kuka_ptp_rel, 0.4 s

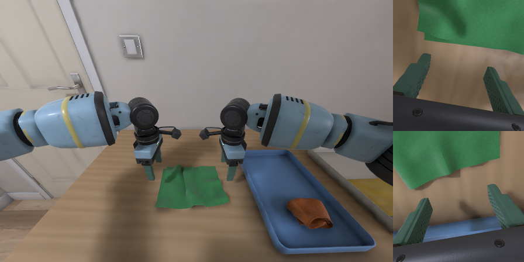R joints 133 25 -95 87 97 -89 -31, 571 -108 830, 0 0 -100, 100 6 0, 74. L joints 137 30 -100 90 100 -87 -34, 569 145 833, -1 0 -100, -100 5 1, 70. Torso joints 264. Base. Head 0 32. Camera 246 0 1186, 85 0 -53, 0 -100 0

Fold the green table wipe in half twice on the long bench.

R: PTP_REL {A1 -2.38, A2 -6.09, A3 0.03, A4 -9.40, A5 -1.50, A6 1.10, A7 -6.10}
R: GRIP(37.3)
L: PTP_REL {A1 -2.79, A2 -5.62, A3 0.20, A4 -8.28, A5 -1.35, A6 0.78, A7 -6.30}
L: GRIP(39.3)
